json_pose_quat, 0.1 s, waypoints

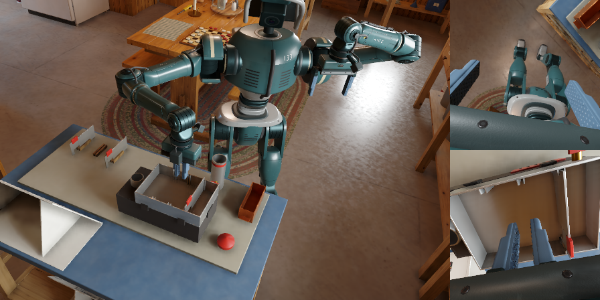R 466 -340 211, 1 0 -100, 50 86 0, 16. L 317 149 418, 0 0 -100, 0 -100 0, 110. Base. Camera 1257 -388 1000, -74 17 -65, 14 99 9
{"right": {"position": [0.466, -0.340, 0.211], "rotation": [0.003, 0.260, 0.965, 0.001], "gripper": 0.016}, "left": {"position": [0.317, 0.149, 0.418], "rotation": [0.000, 1.000, 0.000, 0.000], "gripper": 0.110}, "base": [0.000, 0.000, 0.000]}

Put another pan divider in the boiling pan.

{"right": {"position": [0.436, -0.364, 0.210], "rotation": [0.005, 0.260, 0.966, -0.002], "gripper": 0.024}, "left": {"position": [0.318, 0.148, 0.418]}}
